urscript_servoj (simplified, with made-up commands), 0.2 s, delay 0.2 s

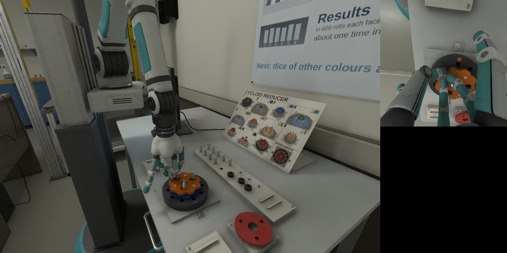R joints 65 34 130 0 16 -29, 219 -344 72, 0 0 -100, 80 -59 0, 6, tips 0 -10 146, 89 -29 145, 7 10 146, -6 8 147, -94 -31 144. Torso joints 671. Base. Camera 162 -835 436, 25 90 -37, 96 -28 -3
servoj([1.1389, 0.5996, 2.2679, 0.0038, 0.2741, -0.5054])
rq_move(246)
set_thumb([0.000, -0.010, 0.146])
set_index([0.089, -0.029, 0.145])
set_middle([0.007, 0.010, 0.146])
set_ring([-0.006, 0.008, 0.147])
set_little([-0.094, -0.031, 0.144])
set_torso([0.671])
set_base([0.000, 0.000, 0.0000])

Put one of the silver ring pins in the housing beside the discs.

servoj([1.1360, 0.6143, 2.2649, 0.0035, 0.2618, -0.5021])
rq_move(255)
set_thumb([0.000, 0.000, 0.140])
set_index([0.089, -0.028, 0.145])
set_middle([0.001, 0.002, 0.140])
set_ring([0.000, 0.000, 0.141])
set_little([-0.097, -0.032, 0.142])
